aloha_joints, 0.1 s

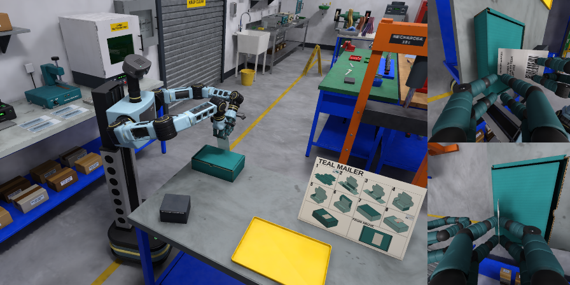R joints 108 15 -94 72 -69 79 -16, 538 22 199, 8 28 -96, -28 -92 -29, 0, tips 19 -6 130, 19 5 131, -19 6 131, -19 -6 131. L joints 92 40 -85 70 -51 84 -73, 541 121 171, -16 -65 -74, -18 -72 67, 4, tips 19 10 131, 19 -10 131, -19 -10 131, -19 10 131. Torso joints 624. Base. Camera 765 -1292 950, -17 84 -51, 98 21 2
[1.604, 0.702, -1.478, 1.230, -0.883, 1.466, -1.282, 0.03, 0.019, 0.010, 0.131, 0.019, -0.010, 0.131, -0.019, -0.010, 0.131, -0.019, 0.010, 0.131, 1.883, 0.259, -1.647, 1.253, -1.199, 1.384, -0.287, 0.00, 0.019, -0.006, 0.130, 0.019, 0.005, 0.131, -0.019, 0.006, 0.131, -0.019, -0.006, 0.131, 0.624, 0.000, 0.000, 0.000]

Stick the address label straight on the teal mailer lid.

[1.604, 0.702, -1.478, 1.229, -0.882, 1.466, -1.283, 0.03, 0.019, 0.010, 0.130, 0.019, -0.010, 0.131, -0.019, -0.010, 0.131, -0.019, 0.010, 0.131, 1.859, 0.284, -1.661, 1.295, -1.217, 1.354, -0.287, 0.00, 0.019, 0.000, 0.127, 0.019, -0.006, 0.125, -0.019, -0.008, 0.124, -0.019, 0.008, 0.125, 0.624, 0.000, 0.000, 0.000]
